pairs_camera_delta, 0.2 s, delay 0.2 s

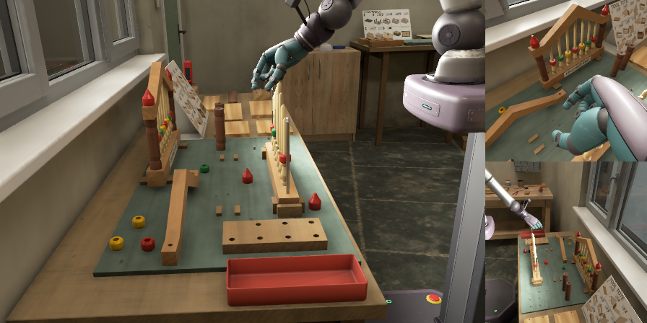R 48 -188 1047, -43 90 -10, -58 -19 79, 23, tips 15 21 124, 15 73 126, 6 43 74, -10 41 66, -21 39 60. Base. Camera 510, -3 -94 -35

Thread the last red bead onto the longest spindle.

position x=-60 y=+27 z=-30 rotation rx=-0.3 ry=-17.5 rz=-10.0 grip=+2 thumb thumb_x=+0 thumb_y=-1 thumb_z=+0 index index_x=+0 index_y=+2 index_z=+0 middle middle_x=+0 middle_y=+0 middle_z=+0 little little_x=+0 little_y=+0 little_z=+0
